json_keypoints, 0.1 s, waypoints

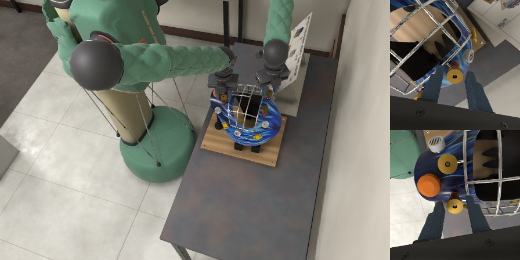R 553 -101 1011, 0 0 -100, 98 19 0, 34. L 710 -13 1012, 0 0 -100, 74 67 0, 34. Base. Camera 880 -822 2044, -30 44 -85, 90 43 -10
{"right": {"points": [553.3, -101.8, 1131.1, 526.6, -106.7, 1011.1, 580.0, -96.3, 1011.1]}, "left": {"points": [710.8, -12.8, 1132.0, 730.6, 5.4, 1012.0, 690.4, -31.0, 1012.0]}, "base": [0.0, 0.0, 0.000]}

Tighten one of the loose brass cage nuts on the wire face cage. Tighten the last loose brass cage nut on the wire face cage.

{"right": {"points": [553.3, -101.6, 1130.5, 526.7, -107.4, 1010.5, 580.0, -96.4, 1010.6]}, "left": {"points": [710.7, -12.3, 1131.2, 731.9, 7.8, 1011.2, 688.7, -32.0, 1011.2]}}
